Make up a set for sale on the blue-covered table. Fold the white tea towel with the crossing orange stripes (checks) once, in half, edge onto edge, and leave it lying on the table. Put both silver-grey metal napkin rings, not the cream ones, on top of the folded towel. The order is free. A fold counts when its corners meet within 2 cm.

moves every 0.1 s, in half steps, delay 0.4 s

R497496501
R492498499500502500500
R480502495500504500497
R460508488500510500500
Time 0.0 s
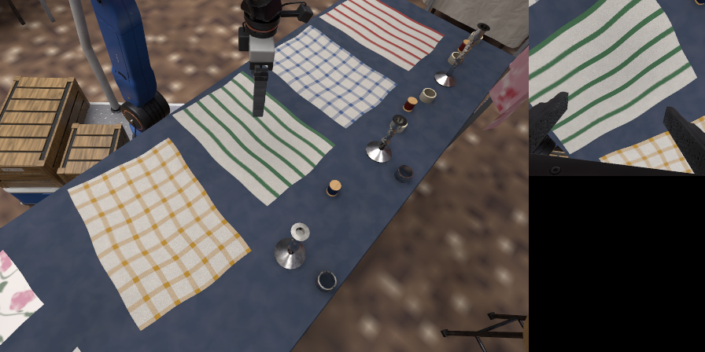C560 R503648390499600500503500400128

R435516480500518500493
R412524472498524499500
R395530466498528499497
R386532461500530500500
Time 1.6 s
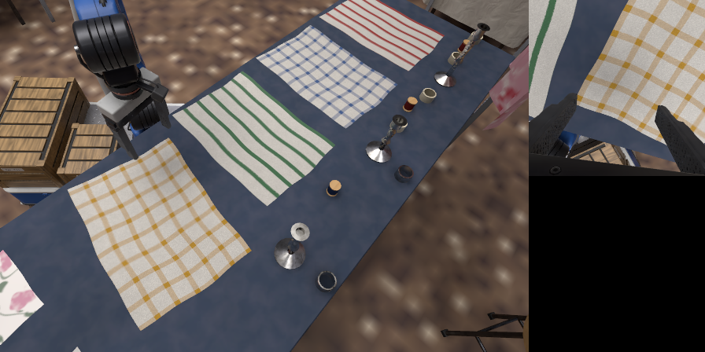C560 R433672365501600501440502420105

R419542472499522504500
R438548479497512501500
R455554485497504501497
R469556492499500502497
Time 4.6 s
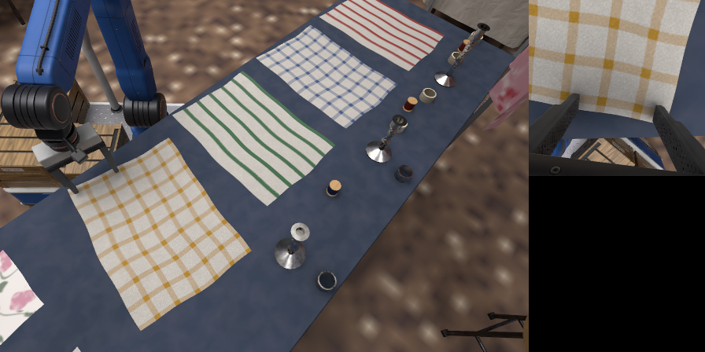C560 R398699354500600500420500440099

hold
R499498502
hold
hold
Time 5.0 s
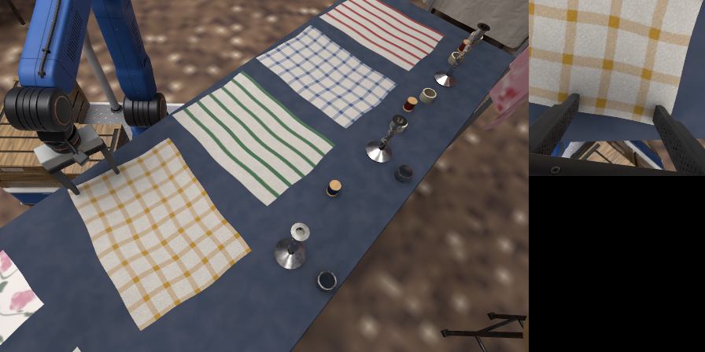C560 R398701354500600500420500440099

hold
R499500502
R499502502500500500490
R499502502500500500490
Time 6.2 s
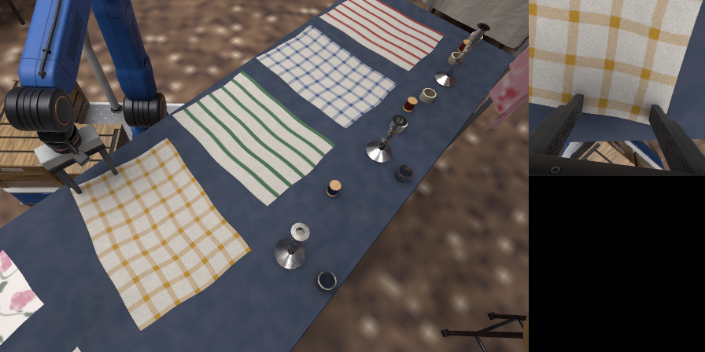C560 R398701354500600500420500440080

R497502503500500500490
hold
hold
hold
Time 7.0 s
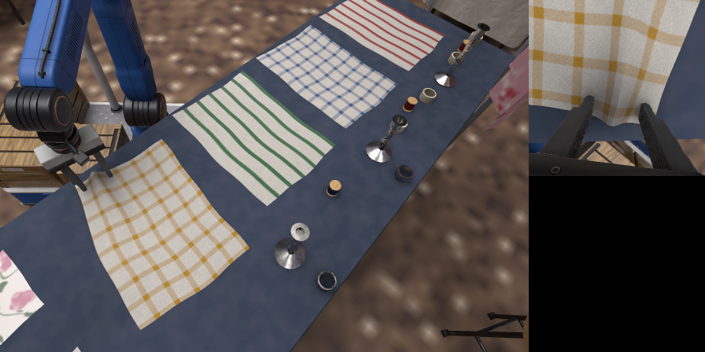C560 R398701354500600500420500440060

R497482503
R496464507499504497500
R495460509498522487500
R496470511496542475500
R494478513496554469500
R493478515496556467500
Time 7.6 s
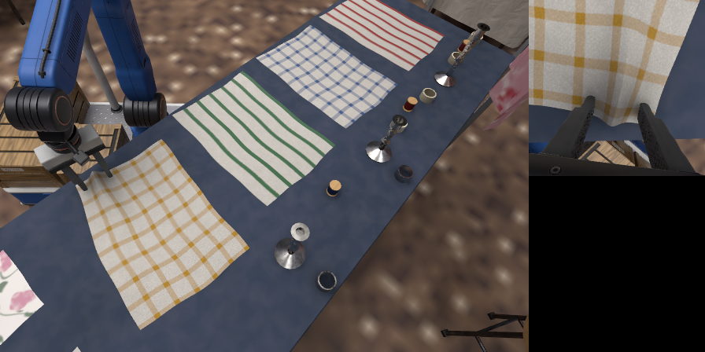C560 R398699354500600500420500440057

R492480512496556467500
R494482513495556466500
R494484511495556466500
R496486507496556467500
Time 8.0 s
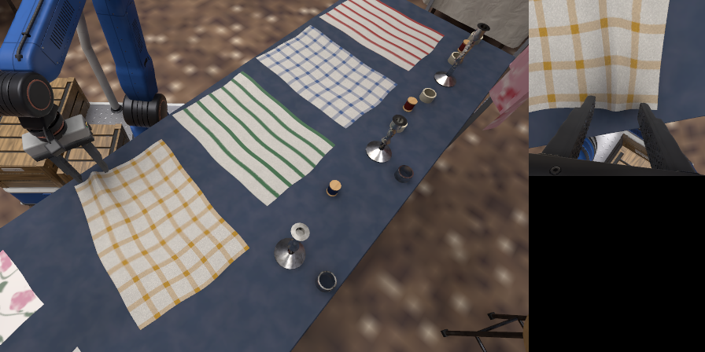C560 R398693357516599495407514466057

R495490502496556469500
R497494503494556468497
R500502500495556466500
R501506496496556467500
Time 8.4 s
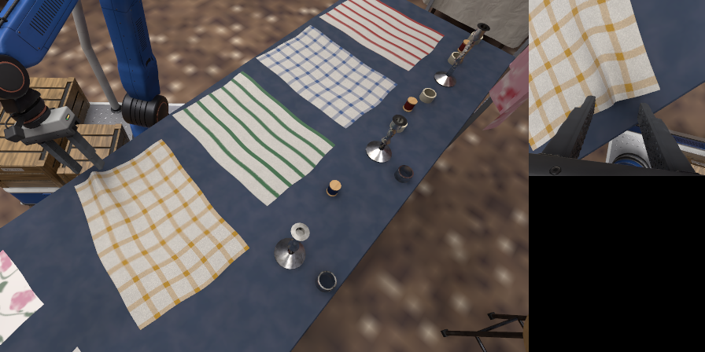C560 R397691359535592481407536504057

R503510492496554469495
R504512493495552471500
R504510493495540477500
R502506494497528484500
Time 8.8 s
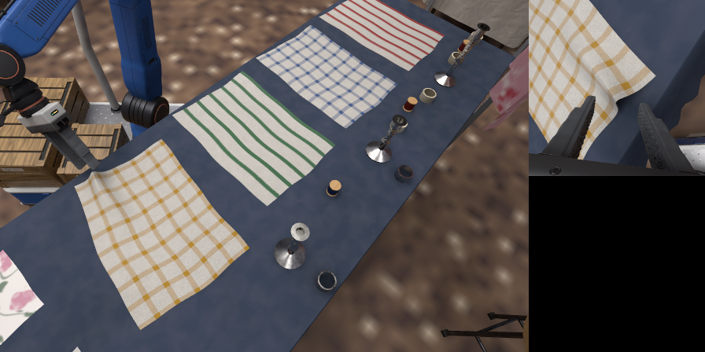C560 R397691358544581462427557537057

R502502494
R504502495
R508500488500500500500
R512498483
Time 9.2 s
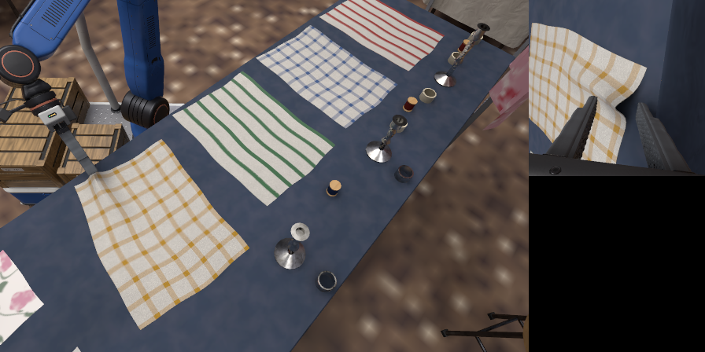C560 R398694356543572445454570555052

R515496480
R515496482
hold
hold
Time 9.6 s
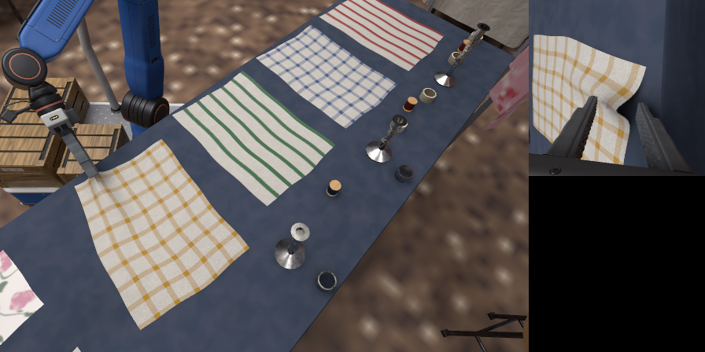C560 R400695354542571444458571557052

R497496501
hold
hold
R494496498
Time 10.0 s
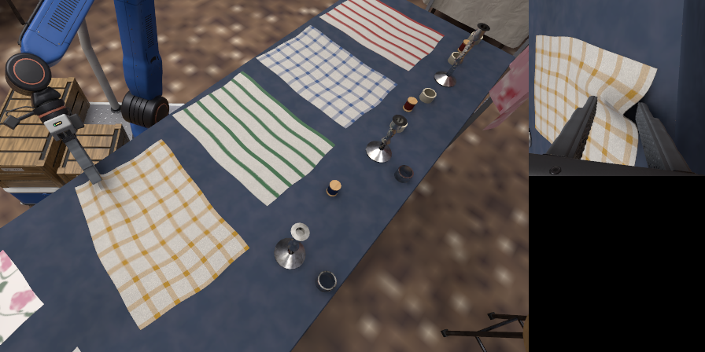C560 R402694351542571444457570557052

R490494492
R482492485
R477494480
R473494474
R471496473
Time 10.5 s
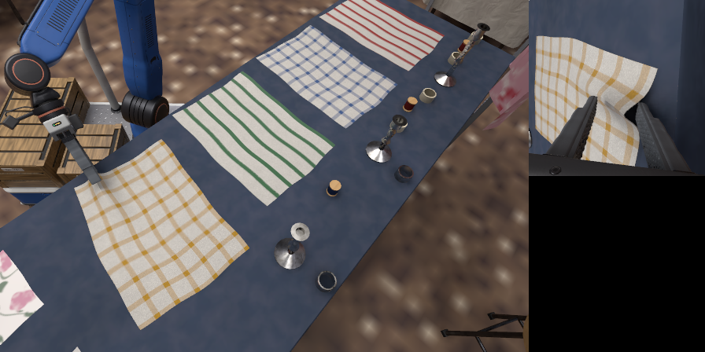C560 R401694350543571444457571557052

R474496478
R482494485
hold
hold
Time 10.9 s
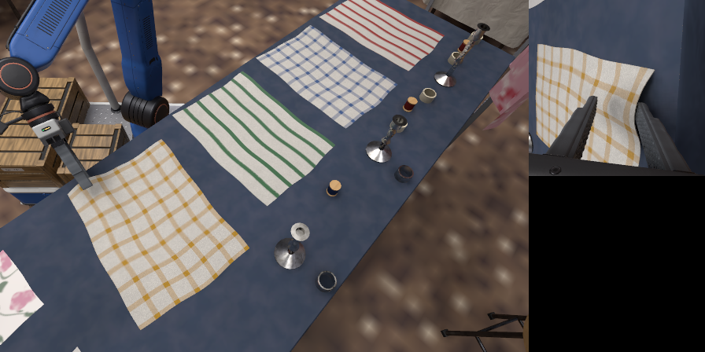C560 R396694345543571444457571557052

hold
R497496501500500500460
R497496501500500500460
R497496501500500500460
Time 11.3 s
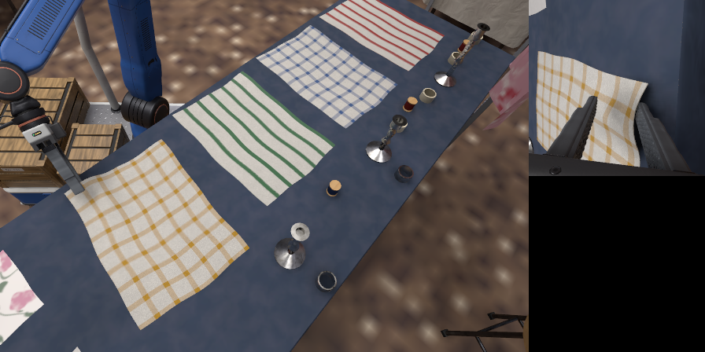C560 R394693343543571444457571557052

hold
R497496501500500500460
R499496502500500500480
hold
hold
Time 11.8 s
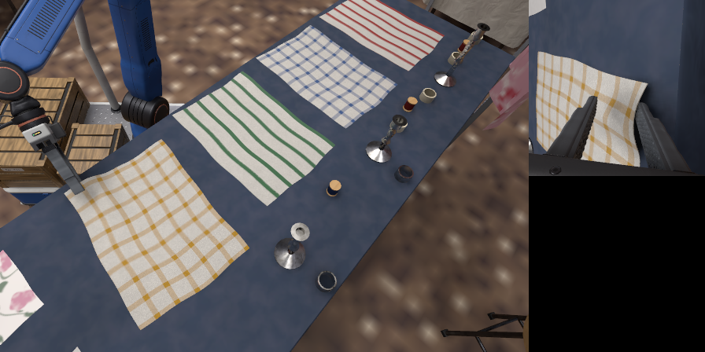C560 R394693343542571444457570557035

R497496501
hold
hold
hold
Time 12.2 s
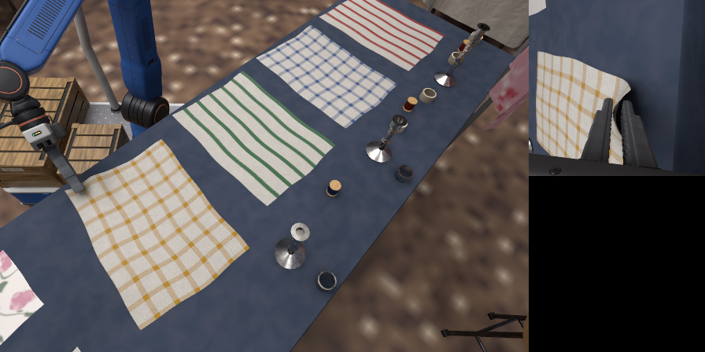C560 R394693343542571444457570557002

R497494501
hold
hold
hold
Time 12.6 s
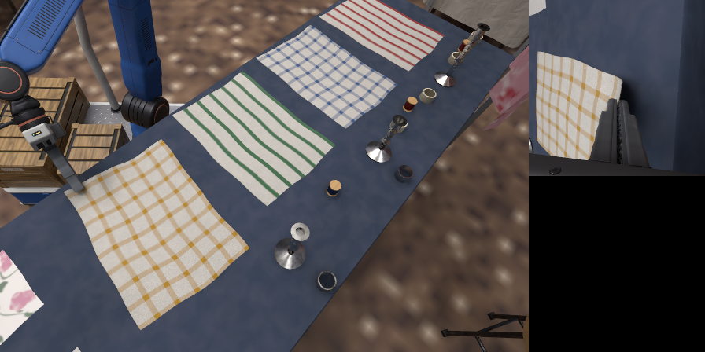C560 R394693343542571444457570557002

hold
R494476498511504506500
R490456492521510512500
R492446487527512513500
R494448485528514512500
R499448483528514510500
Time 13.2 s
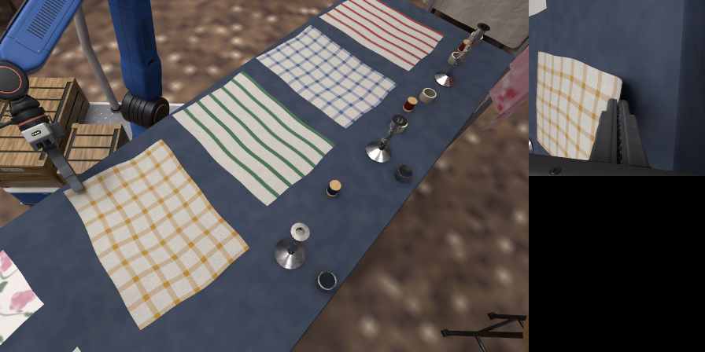C560 R394693343542572444457570557002

R505450480528516510500
R512458477527520507500
R521462469525524506500
R543466455525530502500
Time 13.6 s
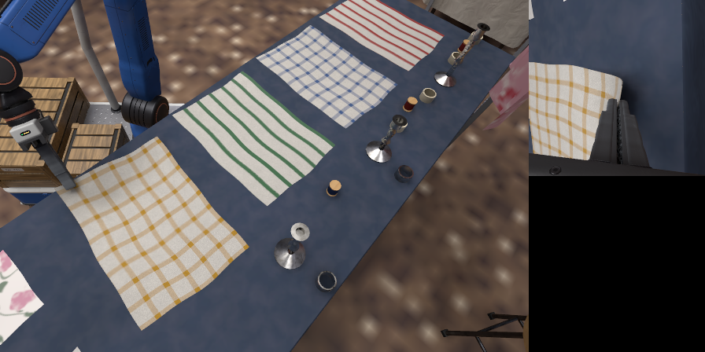C560 R393683340530585456458553574002

R566468438522536499500
R586476421522534497500
R594482411522528497500
R590496410527514496500
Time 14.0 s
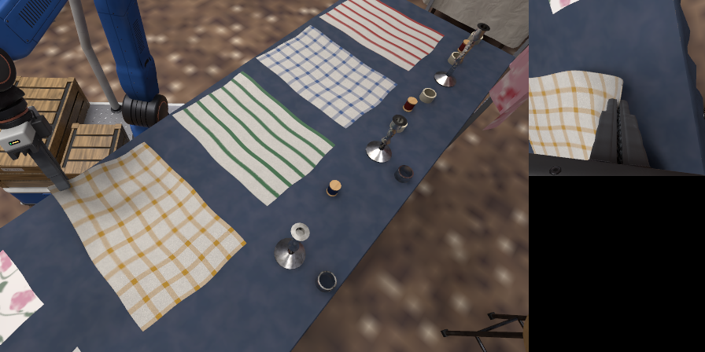C560 R395675335520593468466537586002

R581504418533502496500
R575514422535494497500
R573520423534492499500
R575526422528490499500
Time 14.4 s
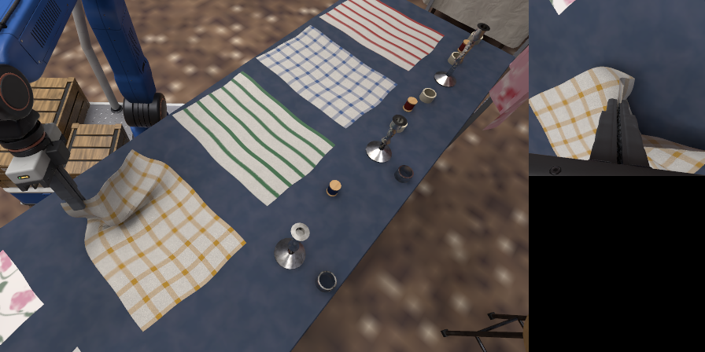C560 R414670317513598482489519597002

R575530416515486499500
R575534418504474499500
R568538424497460501500
R550540439495456502500
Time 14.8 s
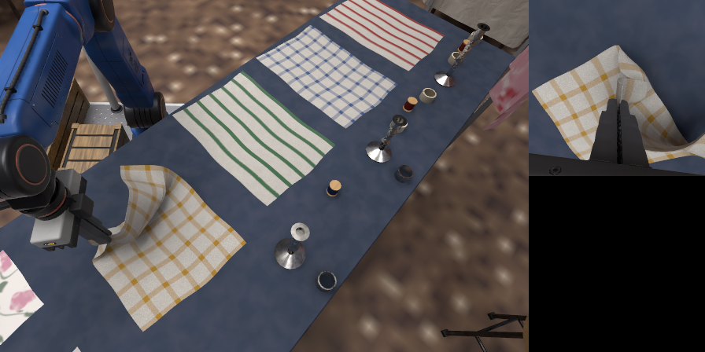C560 R430673300513599506486496599002

R528538461494460504500
R507532479494466504500
R496528486496470507500
R488526485495474509500
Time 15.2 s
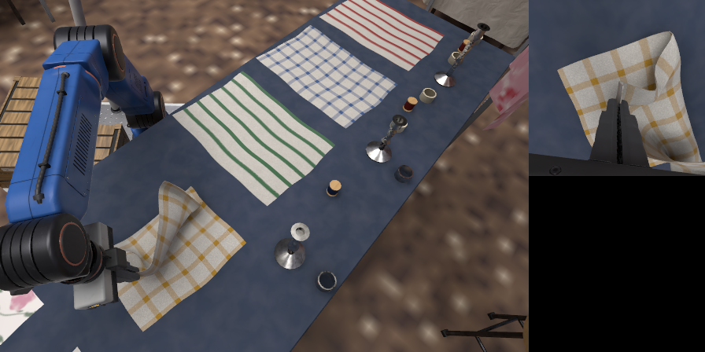C560 R445681284509599512465492593002

R484526484493476508500
R485518489494482506500
hold
R496500499
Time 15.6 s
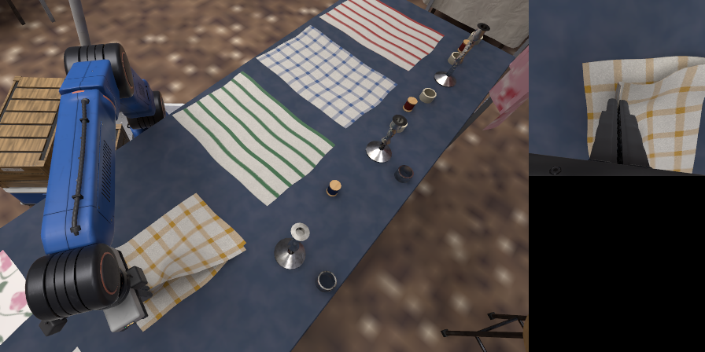C560 R446689278502599511444493583002

hold
hold
hold
R497496501
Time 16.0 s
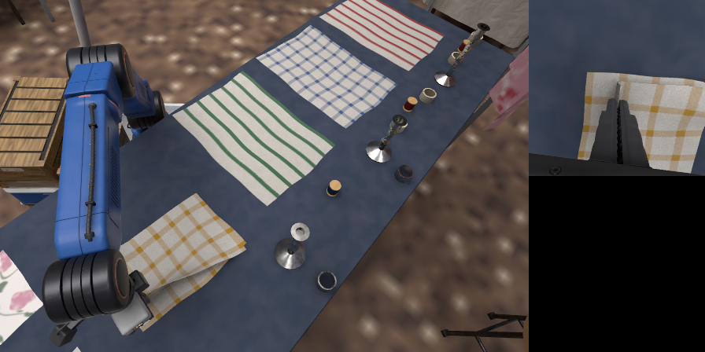C560 R444692276498600508437493577002

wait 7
R497496501500500500522
hold
hold
hold
hold
hold
R500494500498500499500
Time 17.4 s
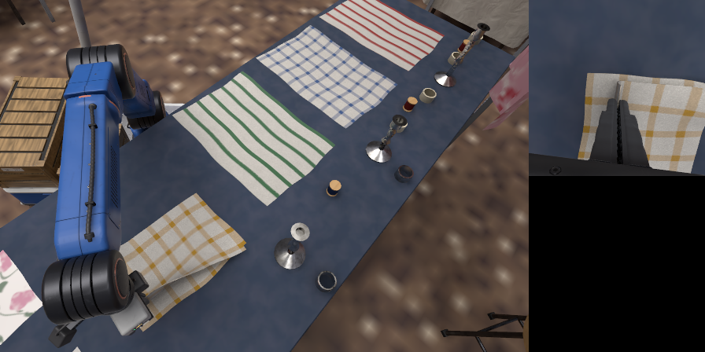C560 R444692276498600508437493577002

R506492494488500492500
R511488485477502486514
R515464482472502482500
R521448482470496481500
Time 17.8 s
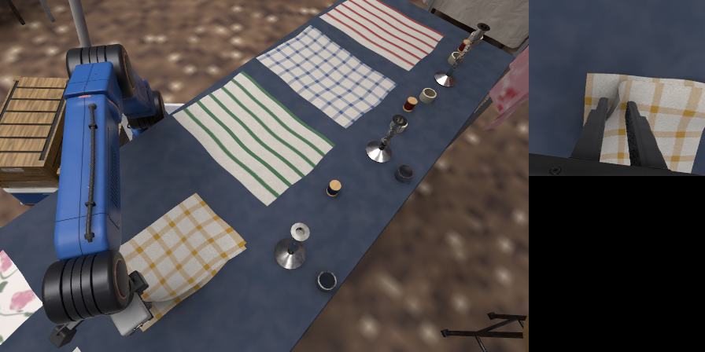C560 R444692276498600507437493577024

R534448505475478492500
R547462535482458502497
R560482554485444507500
R565494564486438510500
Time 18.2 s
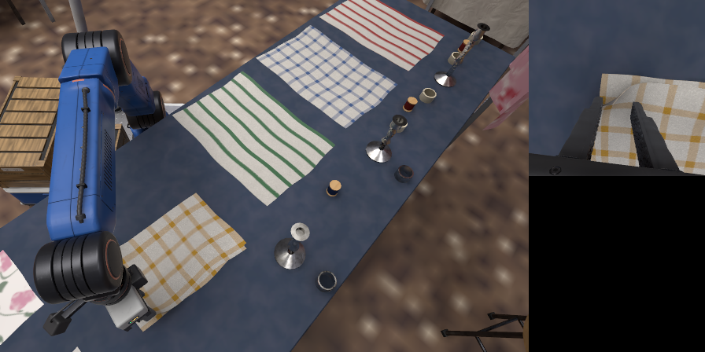C560 R448687272509599490437513576038

R567500569485434512495
R568502567485432512489
R568500567486434510500
R570502568486434510495
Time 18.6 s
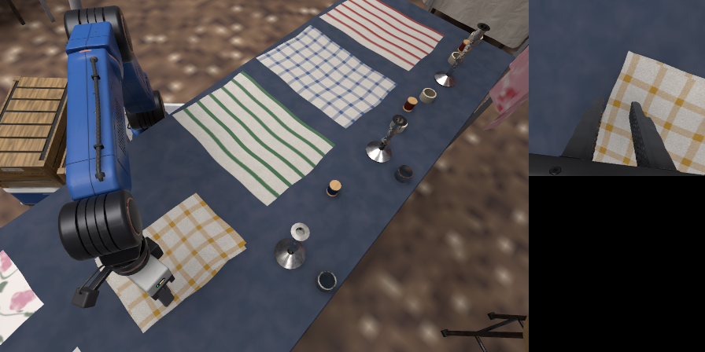C560 R460683281510598482413517547035

R570500568485434512500
R568502567485434512495
R560506559486436510500
R549512548489444509500
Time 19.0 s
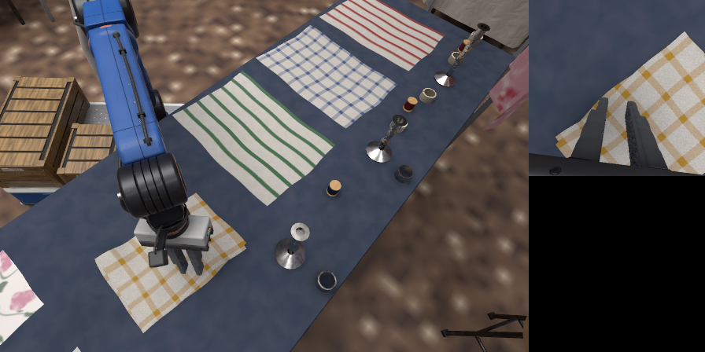C560 R473684293511597478401513505019

R533526534494464504500
R521538524
R509542511
R502538507500500500500
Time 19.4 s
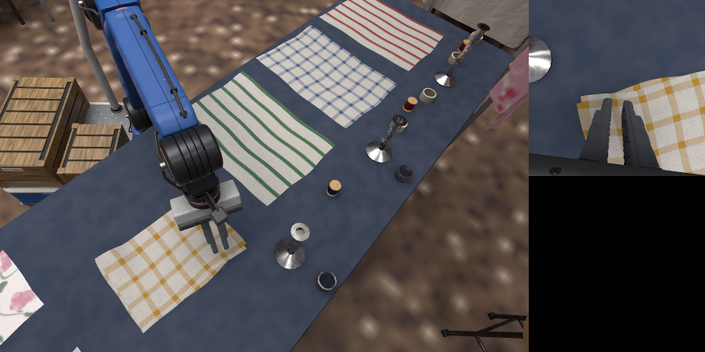C560 R487687307514595473411501455014

R497522501
hold
R497496501
hold
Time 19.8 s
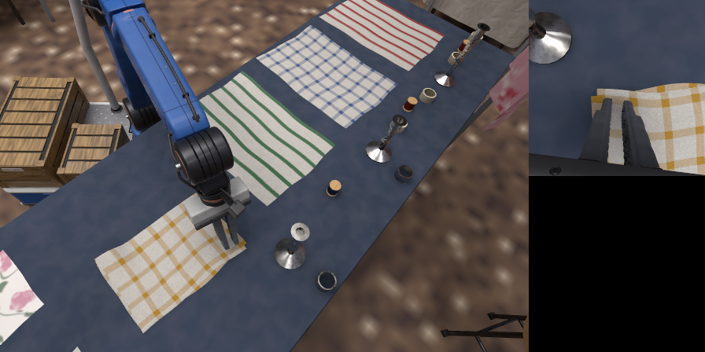C560 R490696310516595474414500449014

hold
R499498502
R499502502
R499506502
R497506501
R497504501
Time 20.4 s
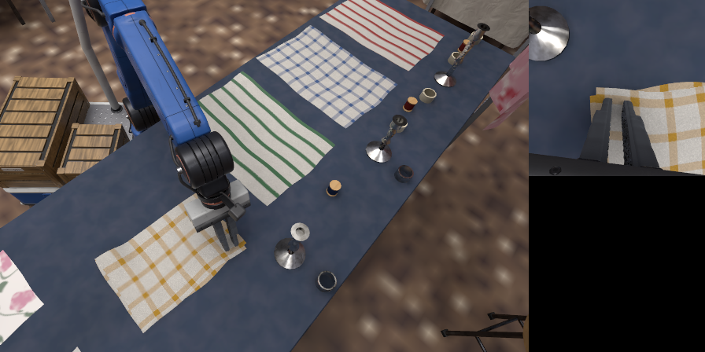C560 R490697310516595474414500449014

R497504501
R499506502
R497494501
hold
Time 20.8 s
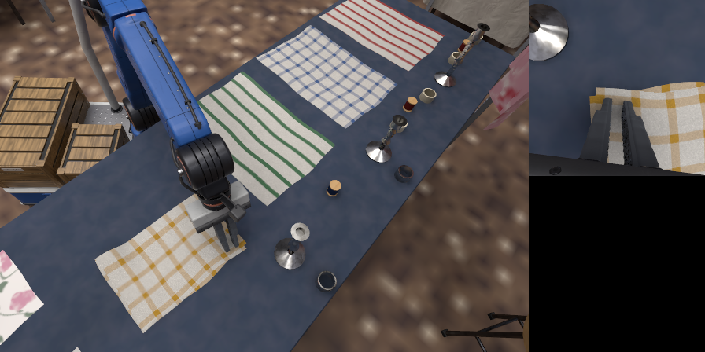C560 R490699310516595474414500449014

hold
hold
R499496502
hold
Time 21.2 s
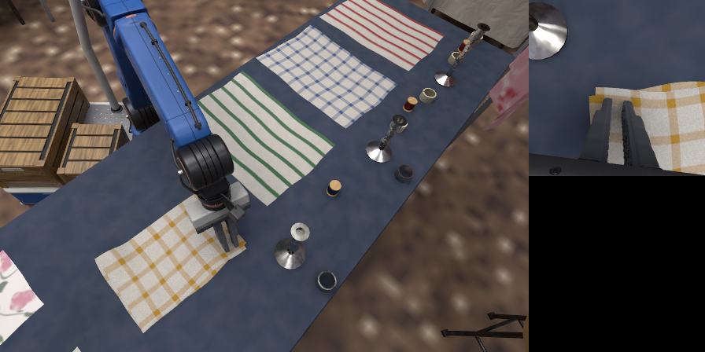C560 R490699310515595473414500449014

hold
R499496504
R498496506
R499496508
R499496508
R499496510
R499496510
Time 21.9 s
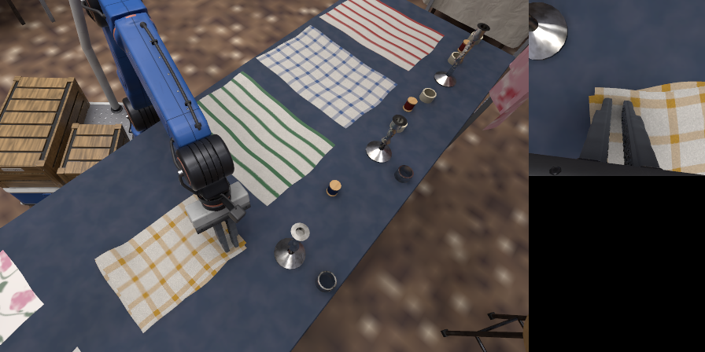C560 R490699310515595473414500449014

R499496508
R500496506
R499494504
R499488504
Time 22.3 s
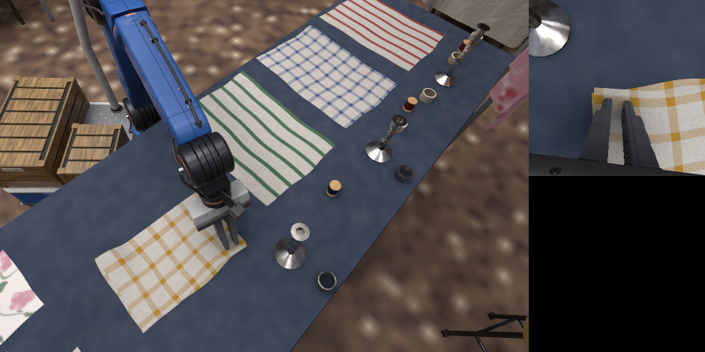C560 R490699312515595473414500449014

R497472503
R496456507
R490446511
R489448515
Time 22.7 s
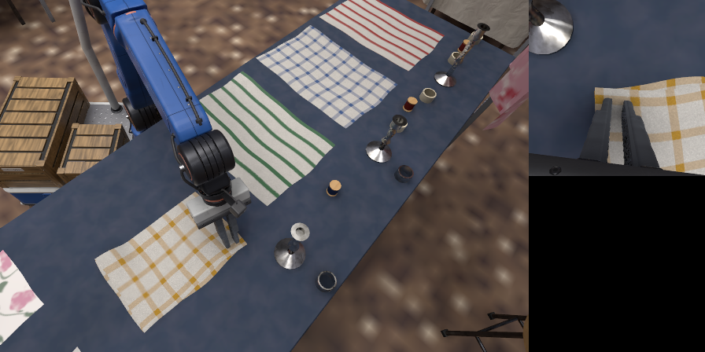C560 R491699312515595473414500449014

R490462511
hold
hold
hold
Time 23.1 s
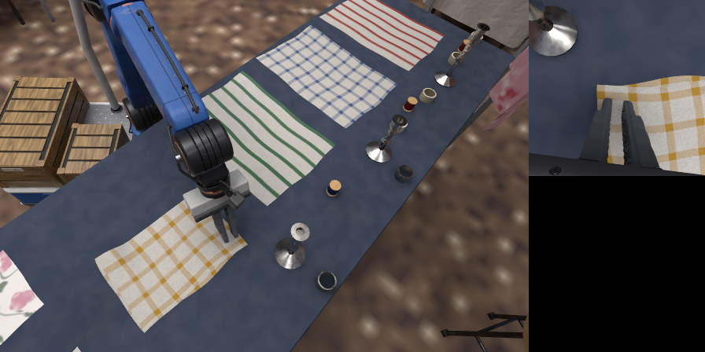C560 R489690314516595473414500449014

R512492508496502499500
R528490516492506497505
R552484526487512494500
R571482533484516492508
R583478541482518492500
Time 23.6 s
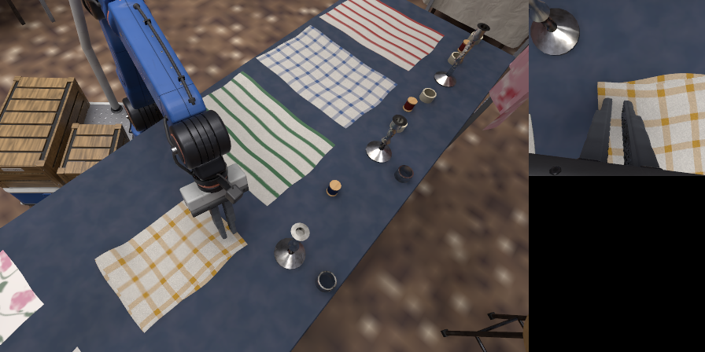C560 R489688315515595474414500449014

R588478545480518491505
R593476542478520490500
R595478537476520490508
R598480529476522490500
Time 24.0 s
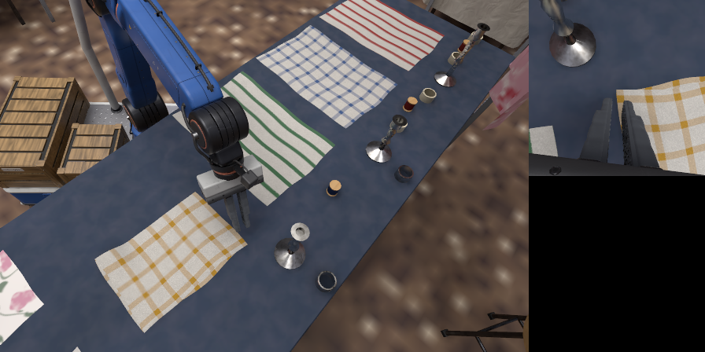C560 R501686320516591463410498457022

R597480518476526490515
R599484502475530494500
R596490484473534497518
R588496465471538499500
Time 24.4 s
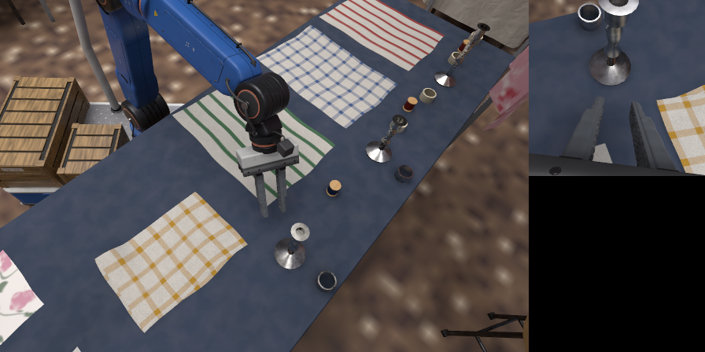C560 R521682327514583446404498472034

R577500448472538497507
R557506439475530498500
R537512434481520500500
R514516433487510500500
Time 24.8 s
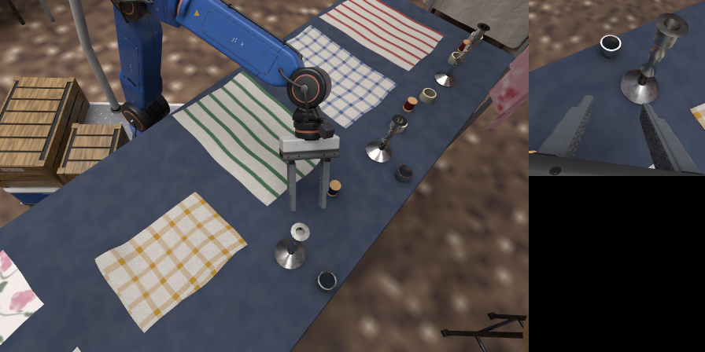C560 R539680327505573432400498491067

R500522430492504499500
R490522431492502499500
R487524434
R486518447496500501500
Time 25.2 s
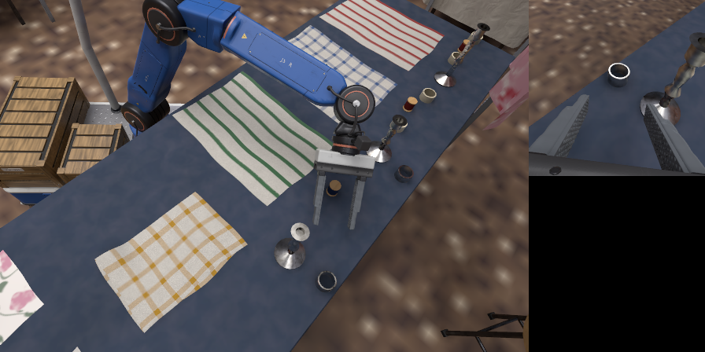C560 R553682314489560421401500514074

R489512458496500501500
R493504478
R496496494
hold
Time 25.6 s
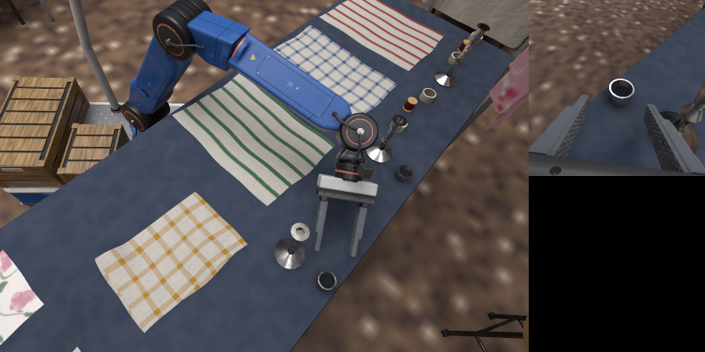C560 R551687301487557419401500515074

hold
R495506490
R493516478
R491522470
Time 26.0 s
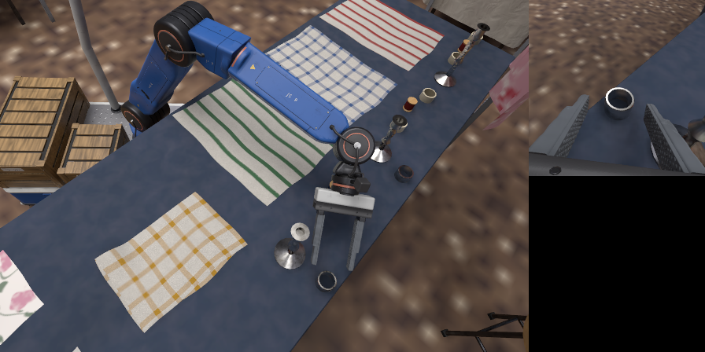C560 R550689295487556418401500515074

R493520470
R494518473
R495512477
R494504485
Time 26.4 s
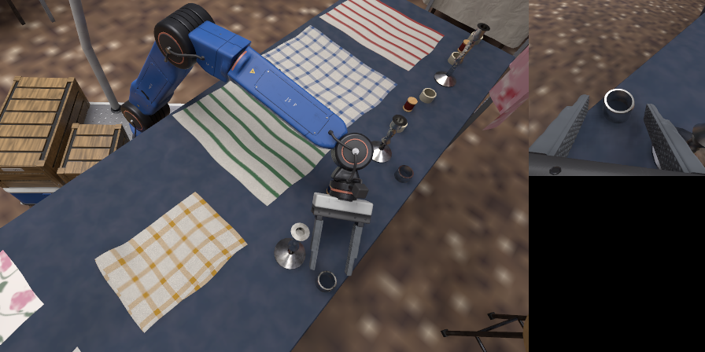C560 R549693291487556418401500516074

hold
hold
hold
hold
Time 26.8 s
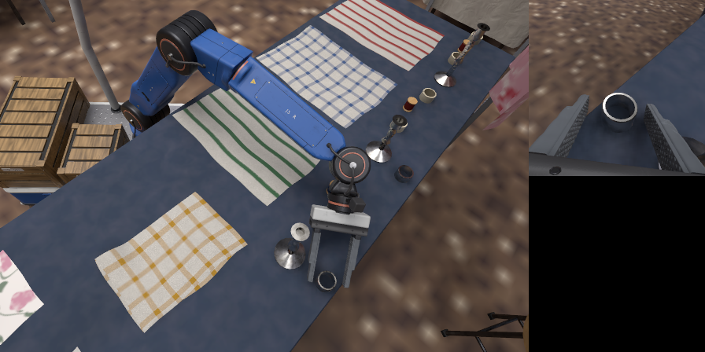C560 R548697286487556418401500515074

hold
R499492502
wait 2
R497496501
hold
R497494501500500500460
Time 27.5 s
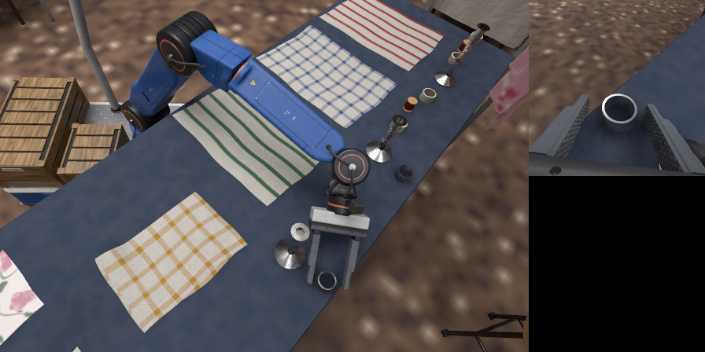C560 R548696286487556418401500515074

R497494501500500500460
R497494501500500500460
R499494502500500500460
R499494502500502500490
R499494502500502500490
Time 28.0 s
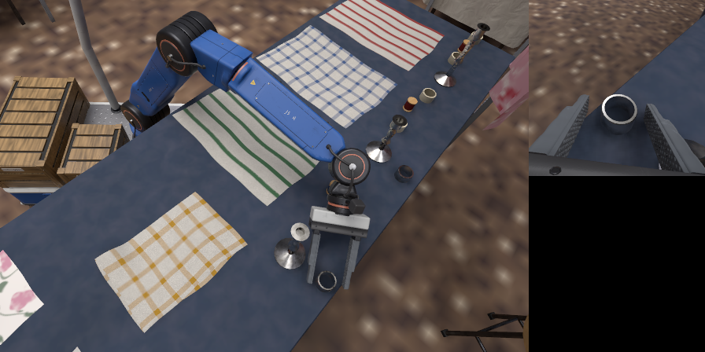C560 R548696286487556418401500515070

R497496501500500500490
hold
hold
hold
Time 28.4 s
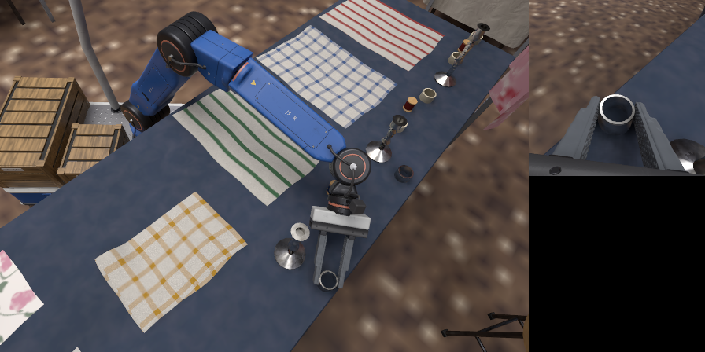C560 R548696286486556418401500516045

R499490504
R502476513
R503458528
R509452560
R512456589500498500500
